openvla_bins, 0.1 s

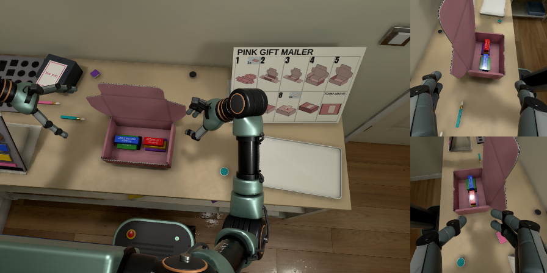R -41 -42 843, -60 15 78, 18 -93 32, 42, tips 0 -30 146, 12 29 146, -12 29 147. L -420 -77 857, 62 26 74, -1 95 -32, 126, tips 0 75 145, 12 -74 147, -12 -74 147. Base. Camera 1004, 0 -34 -94

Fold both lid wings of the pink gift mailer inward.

128 127 129 128 128 128 86 128 128 128 128 128 128 128 128 128 128 127 129 128 128 128 255 128 128 128 128 128 128 128 128 128 128 128 128
